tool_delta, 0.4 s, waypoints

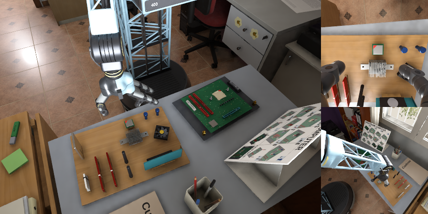R -153 664 511, 0 100 0, 95 0 32, 103, tips 0 -68 176, 30 125 156, 0 58 178, -30 125 156. Camera 1552, -1 79 61, 100 1 0

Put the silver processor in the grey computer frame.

R500507533500499494470t500514500i500500500m500482490r500500500
